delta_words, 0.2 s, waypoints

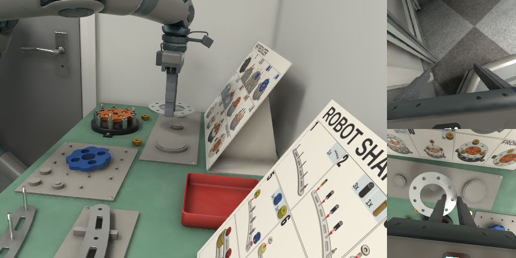R -41 289 917, -1 100 0, -5 0 -100, 31. L -389 920 1063, 44 89 -12, -25 -1 -97, 128. Camera 1218, 3 35 94, 100 -8 0

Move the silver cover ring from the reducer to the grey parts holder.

R right 17 down 31 away 1 tipright 1 close 31 L right 0 tipaway 0
